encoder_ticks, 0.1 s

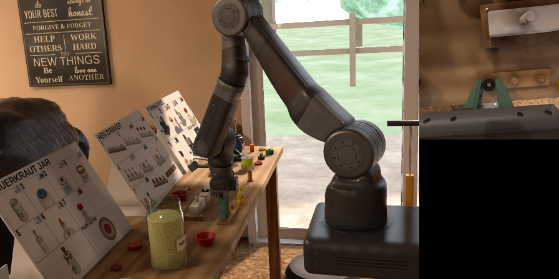R joints 14 49 104 0 27 -16, 443 -161 826, 0 0 -100, 5 -100 0, 23. Torso joints 492. Base. Camera -12 1274 1409, 31 -92 -23, -95 -30 -7
2204,2603,3236,2047,2352,1862,23,492,0,0,2048

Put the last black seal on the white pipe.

2205,2589,3231,2047,2370,1861,19,492,0,0,2048
